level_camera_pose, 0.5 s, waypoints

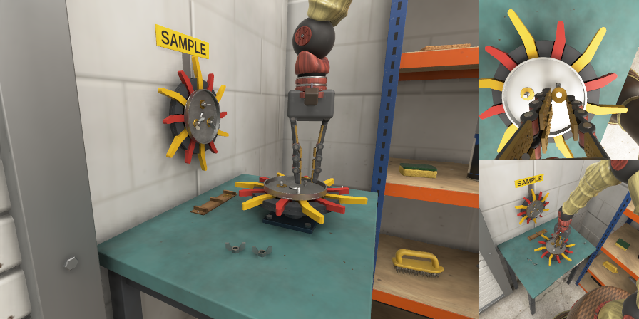R 148 148 554, 0 100 0, 98 0 -20, 22. Base. Camera 260, 0 21 98, 100 0 0
R537537388500600500598500480022 B500500500

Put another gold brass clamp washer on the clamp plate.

R537539388500600500598500481019
